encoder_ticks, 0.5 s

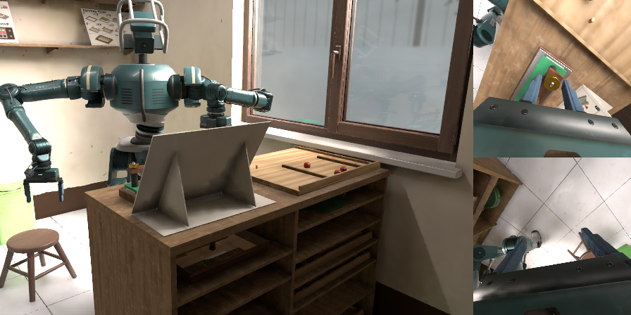R joints 51 83 -94 118 -118 56 -136, 281 -380 683, 0 0 -100, 0 -100 0, 110. L joints 69 64 -63 118 -94 101 -163, 396 284 908, 0 -1 -100, 55 83 -1, 40. Torso joints 330. Base. Camera 1866 143 1244, -96 15 -25, 15 99 2
2626,2994,981,3389,710,2681,495,110,2834,2782,1330,3386,978,3192,193,40,330,0,0,2048

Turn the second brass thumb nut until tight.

2626,2994,981,3389,710,2681,495,110,2823,2780,1340,3386,973,3198,557,40,330,0,0,2048
